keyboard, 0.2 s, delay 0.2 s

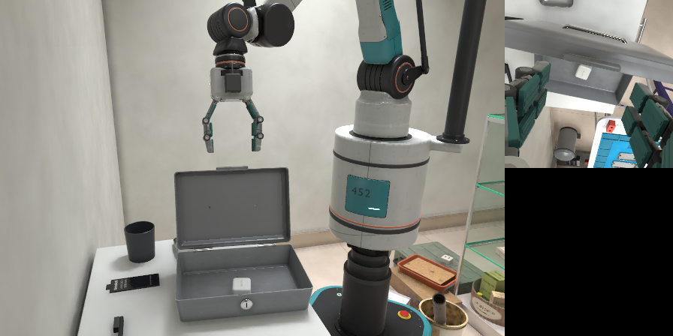R -40 196 792, 4 97 -26, 99 0 15, 85. Camera 469, 0 30 95, 100 -1 0

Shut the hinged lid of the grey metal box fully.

> f11 s2
